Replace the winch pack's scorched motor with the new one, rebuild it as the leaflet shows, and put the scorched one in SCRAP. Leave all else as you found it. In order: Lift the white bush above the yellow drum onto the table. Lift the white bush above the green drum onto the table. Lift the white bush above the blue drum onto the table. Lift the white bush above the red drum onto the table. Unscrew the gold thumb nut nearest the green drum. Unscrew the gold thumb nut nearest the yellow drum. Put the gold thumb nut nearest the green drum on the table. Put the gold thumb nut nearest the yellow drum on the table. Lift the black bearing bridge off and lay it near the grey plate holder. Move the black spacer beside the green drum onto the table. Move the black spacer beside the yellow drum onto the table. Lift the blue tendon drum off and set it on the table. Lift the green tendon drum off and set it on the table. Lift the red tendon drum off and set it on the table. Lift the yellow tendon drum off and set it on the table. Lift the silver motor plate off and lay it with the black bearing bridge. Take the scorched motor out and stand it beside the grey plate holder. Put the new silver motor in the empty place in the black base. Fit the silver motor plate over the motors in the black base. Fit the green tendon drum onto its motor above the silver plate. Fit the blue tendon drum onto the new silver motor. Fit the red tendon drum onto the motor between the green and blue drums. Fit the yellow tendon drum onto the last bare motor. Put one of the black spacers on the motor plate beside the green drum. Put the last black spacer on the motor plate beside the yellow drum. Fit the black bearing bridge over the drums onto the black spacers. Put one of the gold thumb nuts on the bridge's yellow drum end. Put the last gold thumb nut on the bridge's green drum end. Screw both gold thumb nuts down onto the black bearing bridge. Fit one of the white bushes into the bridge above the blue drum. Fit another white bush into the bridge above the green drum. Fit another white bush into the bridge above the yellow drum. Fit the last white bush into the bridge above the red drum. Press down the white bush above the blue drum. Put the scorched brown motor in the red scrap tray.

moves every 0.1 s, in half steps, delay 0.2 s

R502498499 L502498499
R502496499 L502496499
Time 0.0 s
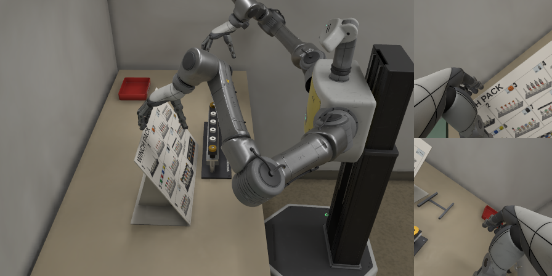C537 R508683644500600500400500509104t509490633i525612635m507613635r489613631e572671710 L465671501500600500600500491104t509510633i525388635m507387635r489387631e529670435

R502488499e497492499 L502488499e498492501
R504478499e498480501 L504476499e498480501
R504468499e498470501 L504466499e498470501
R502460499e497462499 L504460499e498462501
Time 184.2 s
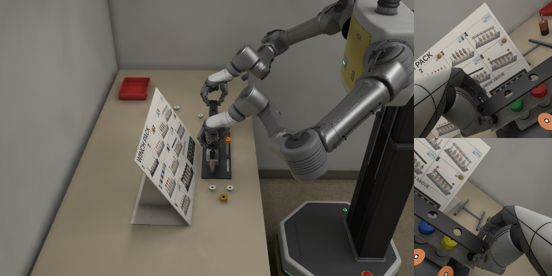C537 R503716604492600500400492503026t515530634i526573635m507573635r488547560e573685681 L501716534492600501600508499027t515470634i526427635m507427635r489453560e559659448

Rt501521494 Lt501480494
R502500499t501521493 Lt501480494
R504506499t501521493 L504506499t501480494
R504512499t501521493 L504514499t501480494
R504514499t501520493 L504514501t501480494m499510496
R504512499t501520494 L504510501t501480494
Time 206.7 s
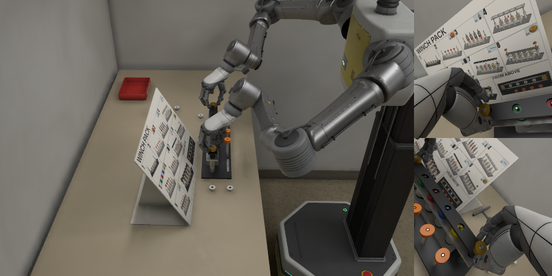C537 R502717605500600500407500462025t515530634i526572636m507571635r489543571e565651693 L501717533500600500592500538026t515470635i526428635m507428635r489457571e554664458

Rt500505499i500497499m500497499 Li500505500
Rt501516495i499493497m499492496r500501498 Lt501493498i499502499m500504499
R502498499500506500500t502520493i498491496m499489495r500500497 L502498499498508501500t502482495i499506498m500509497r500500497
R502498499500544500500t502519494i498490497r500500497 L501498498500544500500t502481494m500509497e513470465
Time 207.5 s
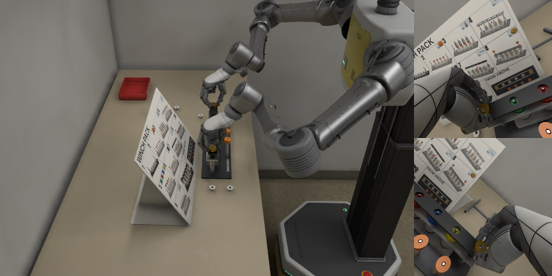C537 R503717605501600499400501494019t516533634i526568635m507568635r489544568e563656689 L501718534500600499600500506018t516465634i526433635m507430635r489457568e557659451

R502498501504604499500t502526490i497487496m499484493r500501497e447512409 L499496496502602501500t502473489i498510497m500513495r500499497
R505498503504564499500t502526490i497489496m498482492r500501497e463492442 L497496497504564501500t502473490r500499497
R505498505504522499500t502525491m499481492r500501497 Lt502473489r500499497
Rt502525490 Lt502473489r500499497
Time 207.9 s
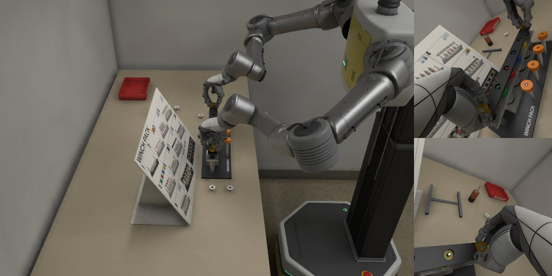C537 R502717604500600498426501568017t516535633i526566635m507571636r489545564e553665671 L502718533500600499574499432017t516465634i525433635m506430634r489456565e560643441

Rt502525490r500501499 Lt502473489m500512495
Rt501519494i498491497m499486495 L496496499t501479493i499508498m500509497
Rt500507498i499497499m500495498e495490497 Lt500493498i500503499m500503499r500500501
R504496505t500499500i499500500m499500500r500499500 L496494499t500501500i500500499m500499500
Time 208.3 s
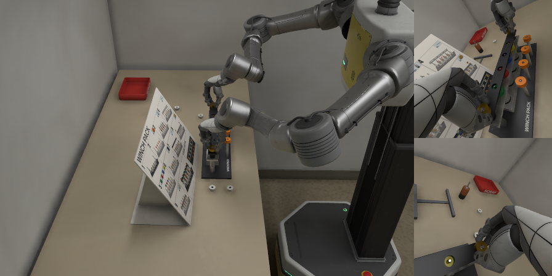C537 R502717604500600499433500574017t516535633i527567635m507571636r489546561e551664669 L502718533501600500568500426018t516465634i525433635m506430635r489455561e561641440

Ri499501500m500501500e494486500 Li500499500
R503496503t500499500 L498494501m500499500
R505484503500502500500i500501500m500501500e492478500 L501490502t500499499i500499500m500499500
R502472506500500500500t500500499m500502500e487454504 L503484503t500500499i499497500m500497500
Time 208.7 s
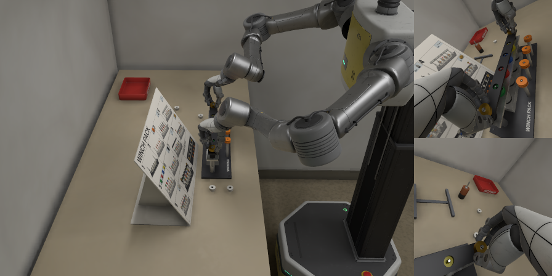C537 R502717604500600500433500574021t516533634i527568635m506572636r489545561e550662669 L501717533500600500567500426023t515469634i525431635m506429635r489455562e561640440

R491468513500492500500t499496500i500503500m500504500r500500502e487438514 L503480503t499506499i500493500m500493500r500501503
R481474522500482500500t499495500i499504499m500502499r500499506e494436524 L502478501t500503500i500497500m500498500r500501505
R469484532500472500500i499504500e508452535 L502478493500498500500i501498500m500499500r500501506
R459492539500466500500r500499506e518466543 L501480483500494500500i500501500r500501505
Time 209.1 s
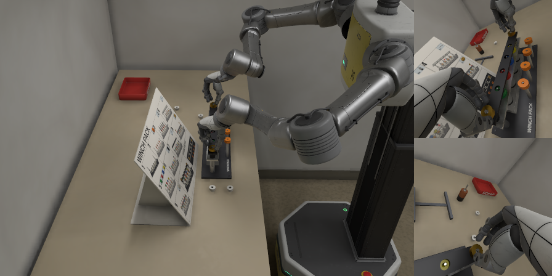C537 R502713606500600500431500573024t516532633i527570635m506574636r489545561e548653671 L501715533500600500567500426027t515470634i525428635m506426635r489455562e560638440

R456498542500464500500r500500505e523476543 L503488468500488500500m500501500r500501504
R458500541498462501500r500500504e525478543 L503496453500482500500
R458504541498462501500t500499501 L502502449500480500500r500500502
R458510541498462501500 L501510454500480500500
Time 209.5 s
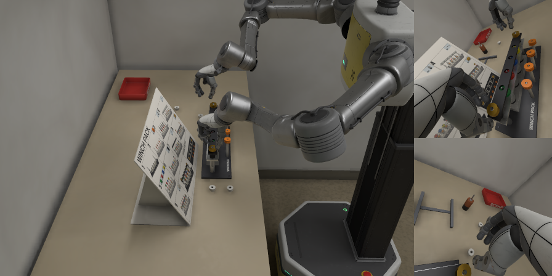C537 R493711613501600501416500555030t515528634i526574635m506575635r489544569e551644679 L501711529500600500571500429031t515473634i525426635m506425635r489457569e563636437

R456524544499462502500 L503526460498484501500
R456536544499462502500 L500538465498490501500
R456544544499462502500 L501546473500492500500
R456546542499462502500 L503552480500492500500
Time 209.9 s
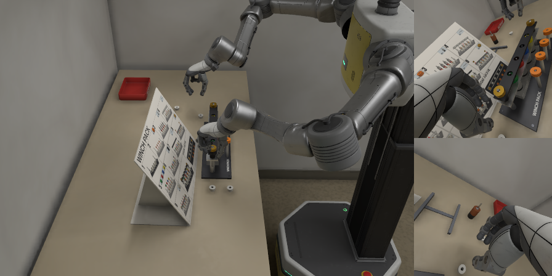C537 R483714622501600501404501528031t515527634i526574635m506575635r489544571e557641687 L501714518500600500580500440031t515473634i525426635m506426635r489457571e569638432

R456550544498462501500 L503556482500494500500
R458550543498462501500 L501554483501494502500e505534503
R458550541499462502500e490508488 L502552485501494502500e504534505
R458548541499464502500 L504548486500494500500
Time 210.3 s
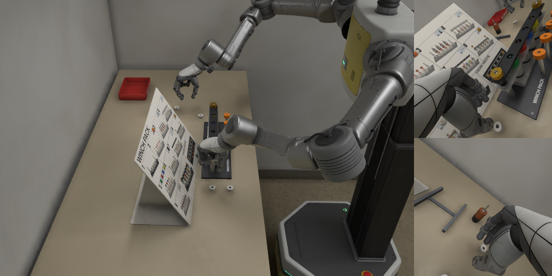C537 R473724631501600501400501500031t515527635i526574635m506575635r489544571e560644690 L501725513500600500583500444030t515473634i525426635m506426635r489457571e572646431

R464538535499470502500 L502534487
R474528526499478502500 L502520491498498501500
R485514515499488502500 L501508498
hold
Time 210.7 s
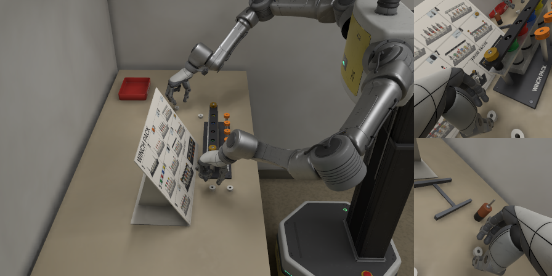C537 R464735639501600500404501473031t515527635i526574635m506575635r489544571e557644687 L501736510500600501585500448030t515473634i525426635m506426635r489457571e574652432

hold
L504498501
hold
hold
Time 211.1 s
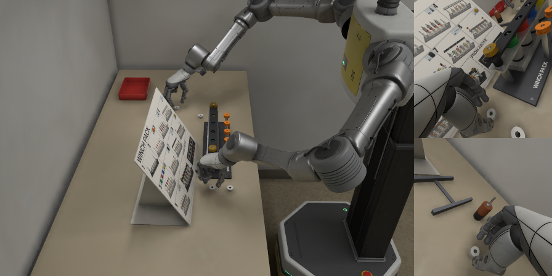C537 R462737641500600500405500468031t515527635i526574635m506575635r489544571e556644685 L501737510500600500585500448030t515473634i525426635m506426635r489457571e574653432

L501498502
R502500501
hold
hold
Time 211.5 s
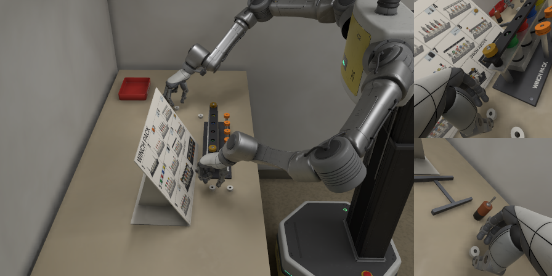C537 R462737641500600500405500468031t515527635i526574635m506575635r489544571e556644685 L501737510500600500585500448030t515473634i525426635m506426635r489457571e574653432

hold
R502510499 L502512499
R502522499t501503500i500498500m500499500 L501524502t500499500m500501500
R502528499t501506500i500495500m500495500 L501528502t501496500i501503500m500504500
R501524498t501506500i500495500 L500524500501498502500
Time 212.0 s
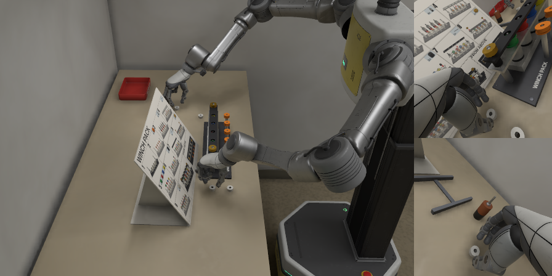C537 R462738641500600500405500468031t515527635i526574635m506575635r489544571e556645685 L501738510500600500585500448030t515473634i525426635m506426635r489457571e574654432

R502514499t501505500i500495500m500495500 L502514499t501496500i500504500m500504500
Rt501505500i500495500m500495500 Lt501497500i500504500m500504500
Rt501505500i500495500m500495500 Lt500497500i500504500m500504500
Rt501505500i500494500m500495500 Lt500497500i500504500m500504500
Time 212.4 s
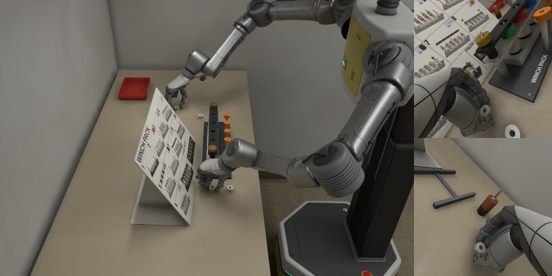C537 R462743641500600500405500468020t516533635i526569636m506570635r489544571e555649683 L501744510500600500586500449023t515469634i526429635m506430635r489457571e574658433

Rt500502499i499498499m500500499 Lt500497500i500504500m500504500
Rt501508497i499497498m500498498r500500499 Lt500499500i500504500m500504500
Rt501513496i498495498m500496498r500500497 Lt500501500i500504500m500499500
Rt501513496i499494498m500495498 Lt500495498i499501499m500501499
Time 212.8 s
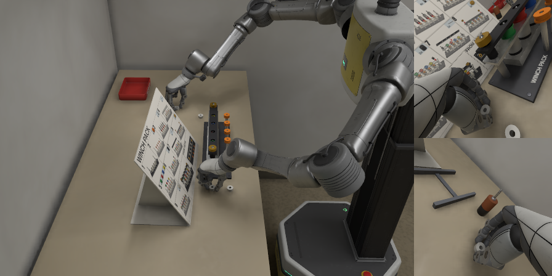C537 R462743641500600500405500468014t516535635i526565636m506566636r489544571e555649683 L501743510500600500586500449016t516466634i526434635m506434635r489457571e574658433

R504498499t501512496i499493498r500500497 Lt501489497i499502499m500503498r500500497
Rt501511497m500494498r500500497 Lt501488497m500504498
R502494499t501511497r500500497 Lt501491498i499504499r500500497
R502480499t501511497r500500497 L502490501t500492498m500505498r500500497
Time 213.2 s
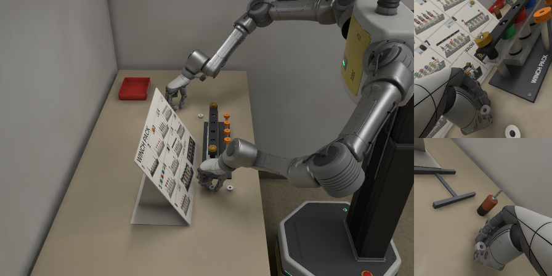C537 R462743641500600500405500468012t516537634i526566635m506566635r489544568e555649683 L501743510500600500586500449015t516465634i526435635m506435635r489457571e574658433

R507460494500498500500t501512496r500501497 L502476501t500493498i499505498r500500497
R521440473t501513496i498493498r500501497 L503454503t500492498r500500497
R537430448500496500500t501513496r500501497 L503436510t500491498r500499497
R543426434500494500500t501513496r500501498e503458512 L503428518t500491498r500499497
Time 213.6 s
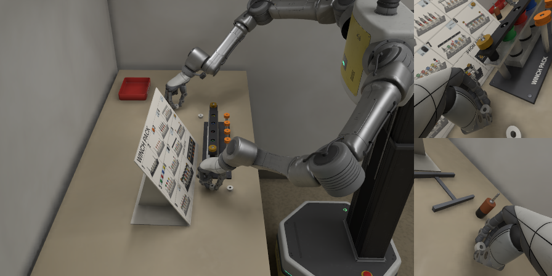C537 R462739641500600500405500468012t516537634i526565635m506566635r489544564e556646685 L501741510500600500586500449014t516464634i525435635m506435635r489457566e574657433

R546428429500494500500t501513496e494456502 L502426522t500491498r500499497
R548432426499494498500t501513496r500502499e493458498 L503424524t500491497
R548434426499494498500t500513496e495466497 L501426527t500490497r500499498
R551444423499494498500t500513496 L503434539t500489497i499505499
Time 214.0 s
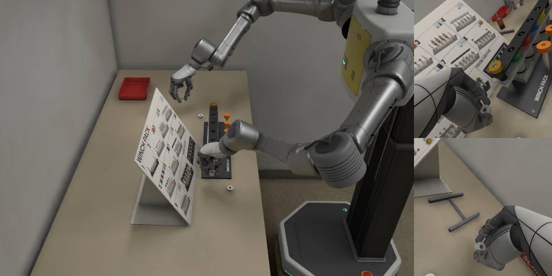C537 R470724627499600500406499465012t516537634i526566636m506566635r489546561e558638689 L501726513499600500586501449014t516465634i525435635m506435635r489456563e573648432

R555456416499492498500t500513496 L503444553t500489497m500505498r500499499
R556476411501492498500t500513496 L502466566t500489497r500499499e454492536
R557492409499492498500t500513496 L502486574t500489497i499506498e452510543
R559498408500492500500t500513496 L502496579t500488496m500506498e452524549
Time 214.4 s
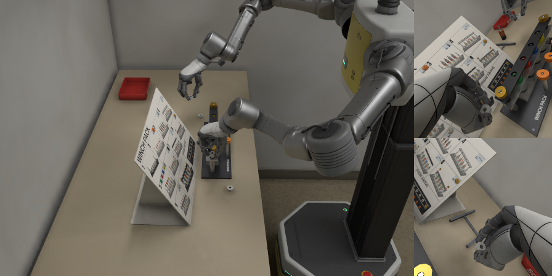C537 R481711610499600500408499460012t516537634i526566636m506566635r489547560e557633688 L501712522499600500586501449013t516464634i525435635m506435635r489455561e568641434

R561498408500492500500t500513496 L502498580t500488496e453526553
R561498408499492498500t500513496 L505504577t500488496
R556502411499494498500t500513496e469516449 L505510569t500489496
R541520439500496500500t500513496 L504520543t500489496
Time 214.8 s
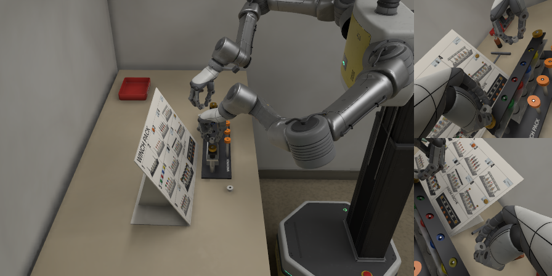C537 R493711590500600500411500455012t516537634i526566636m506566635r489547560e551636681 L501711538500600500586500449013t516464634i526435635m507435635r489454560e558645444

R524532466500496500500t500513496 L502526516t500489496
R511524487t500513496 L501518504502502499500t500489497
R505508496t500513496 Lt500489497
Rt500513496 Lt500489497
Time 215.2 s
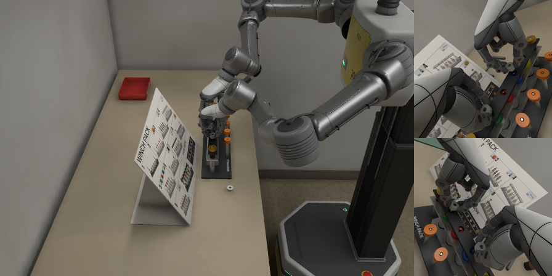C537 R502715576500600500412500452012t516537634i526566636m506566635r489547560e547642672 L501715548500600500586500449013t516464633i526435635m507435635r489454560e553651452

Rt500513496 Lt500488496
R502498501498500499500t499513496 L504498499t500488496
R501502504485500498500t499513496 L505502495511498501500t500488496
R502506508474502495500t499513496 L504506493522498498500t499489497
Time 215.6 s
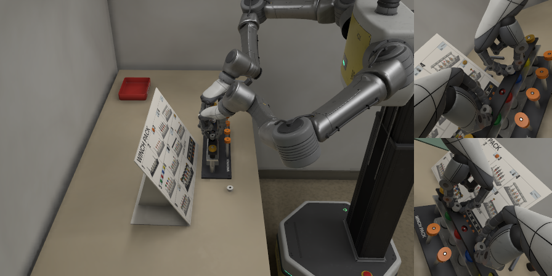C537 R502716576500600500413500452012t516537634i526566636m506566635r489547560e547643672 L501716548500600501585500448013t516464634i526435635m507435635r489454560e553651452

R501508512470502490500t499513496 L502506491527500492500t499489497
R499506511472500489500t499513496 L500504492526500488500t499489497
R497506511483500492500t499512496 L497504490516500491500t499488496
R498502507495500497500t499512496 L496502495t499488496
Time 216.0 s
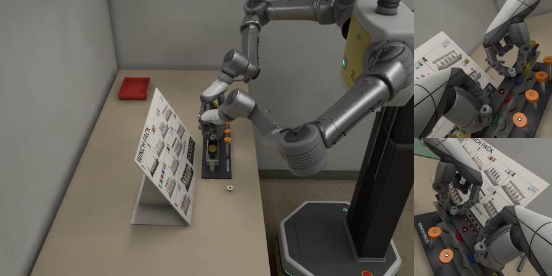C537 R502717576505599485412497452012t516537634i526566636m506566635r489547560e551647678 L502717547503599514586505449013t516464634i526435635m507435635r489454560e558654447

R501502502510500506500t499513496 L502502499490500507500t499488496
R505502495522500512500t499513496e480492473 L505502505477500513500t499489497
R508502491527500515500t499512496 L507500509473500516500t499494499i499504499m500505498
R508502491525500514500t499512496 L509500508477500515500t499493498i499505498
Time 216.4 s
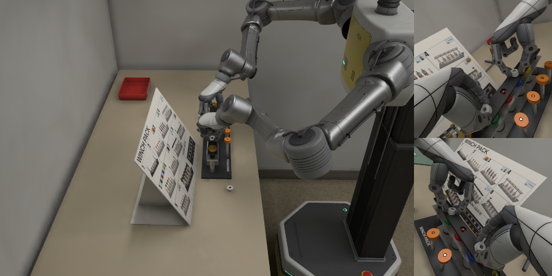C537 R502718577507598480412496452012t516537634i526566636m506566635r489547560e553649680 L501718547504598517586505449013t516464633i526435635m507435635r489454560e559655445

R505500496515500508500t499512496 L505500505486500508500t499493498
Rt499512496i499492497 Lt499492498
Rt498512496m500494497 Lt499491498
Rt498512496 Lt499491497m500506497
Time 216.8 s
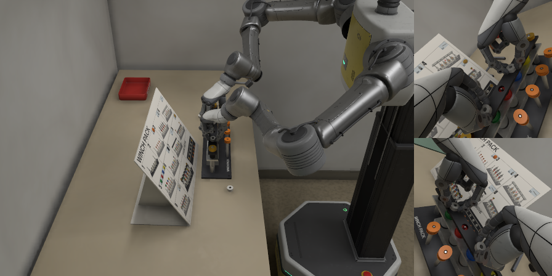C537 R502718576497600496413496452012t516538634i526566636m506566635r489547560e549647674 L502718547495600502585505448013t516464634i526435635m507435635r489454560e556656450

Rt499509497i499494498m500495498 Lt499493498i499504499m500504498
Rt500503499i499498500m500499500 L502498499t500498500i500501500m500501500
Rt500499500i500501500m500501500 Lt500501500i500499500m500499500
R502498499m500501500
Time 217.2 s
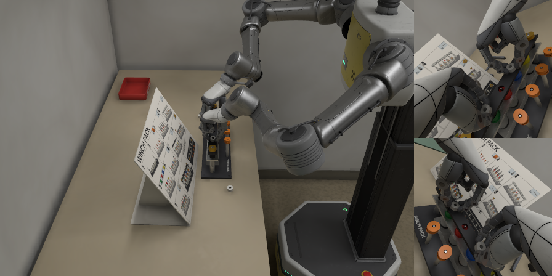C537 R502718576497600497413496452012t516538634i526566635m506566635r489547560e549647674 L502718547495600501585505448013t516464634i526435635m507435635r489454560e556656450

Rt500499500i500501500 Lt500501500i500499500m500499500
Rt500499500m500501500 Lt500501500i500499500m500499500
Rt499497500i500503500m500503500 Lt499503500i500497500m500497500
Rt499492500i499506500m500507500r500498503 Lt499507500i500494500m500493500r500501503
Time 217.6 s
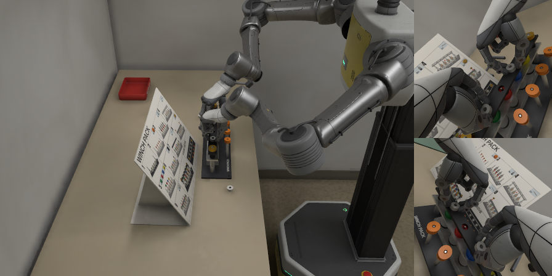C537 R502718576497600497413496452015t516536634i527567636m506568635r489547560e549647674 L502718547495600501585505448016t516466634i526433635m507433635r489454560e556656450

R502494501t499495500i499502500m500502500r500498505 L502494501t500502500i499498500m500497500r500502505e495492504
R502474506t499495500i499503500m500503500r500498505 L502476501t499503500i500496500m500496500r500501506e492478500
R499454517t500497500i500502500m500502500r500499505 L505460495t500502500m500498500r500501506
R488464553m500502500r500499505 L517464464r500501506
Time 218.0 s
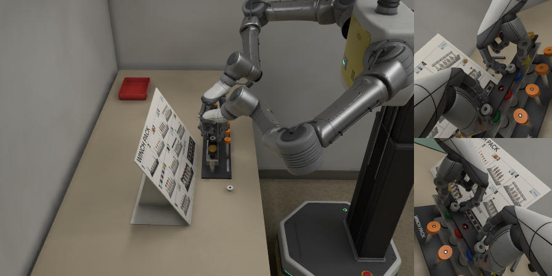C537 R502718576497600497413496452026t515530634i526572636m506573635r489545563e549647674 L502718547495600501585505448026t515470634i526428635m507428635r489455563e556655450

R477486588501500498500r500499505e529460552 L529480434499500498500
R473496603e537458558 L534492415499500496500t500501500
R472498608501500498500 L535500411499500496500r500500501
R472500606504500499500 L536506413499500496500r500500501
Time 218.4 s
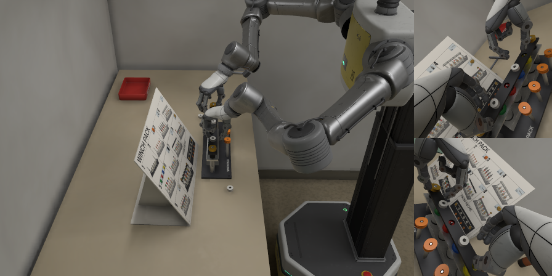C537 R499711587498600497413497452030t515528634i526574636m506574635r489544569e553639682 L505711540495600501586505448030t515472634i526426635m507426635r489456570e560648443

R471504604504502499500 L533518418499500496500
R474526593 L527544434499500496500
R479552581501500498500 L519570451
R486580554 L514584463e521536494
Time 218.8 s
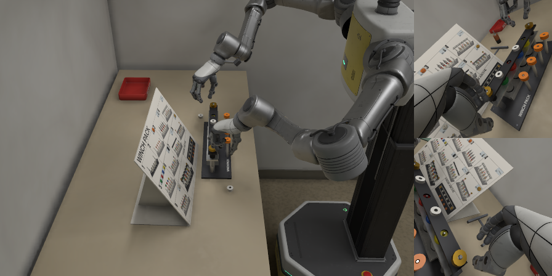C537 R493712610499600499412499452030t515528634i526574636m506574635r489544571e562632694 L512713521498600501586502448030t515472634i526426635m507426635r489457571e574643430

R492596531 L512586470
R497588518e499560490 L512570476499500498500
R499566511e496550487 L510550483
R504536505e497532490 L508524491
